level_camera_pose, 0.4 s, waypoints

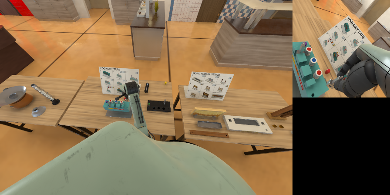R -163 653 467, -1 100 2, -48 -2 88, 0, tips 20 45 148, 22 70 149, 8 54 76, -14 52 67. Base. Head 53 55. Camera 902, 0 82 57, 100 0 0
R459663367499600502452498588000t500500500i500500500m500500500r500500500 B500500500 E500500

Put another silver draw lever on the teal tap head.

R443662362497600502418497558000t502517494i502484494 E499500
